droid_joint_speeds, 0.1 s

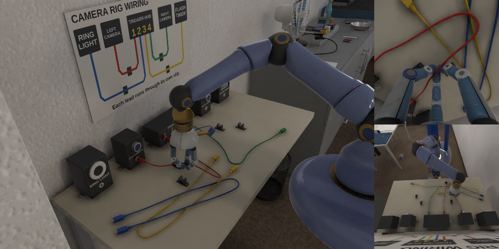R joints 22 67 69 93 -67 70 -50, 541 167 830, 0 0 -100, -37 93 0, 3, tips 0 -9 147, 9 5 147, -9 5 147. Torso joints 502. Base. Camera 72 730 1456, 53 -66 -54, -80 -60 -5

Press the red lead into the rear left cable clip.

[-0.01, 0.06, 0.01, -0.10, -0.03, 0.04, -0.37, 1.00, 0.000, 0.019, 0.000, -0.019, -0.010, 0.001, 0.015, -0.010, 0.001, -0.001, 0.000, 0.000, 0.00]
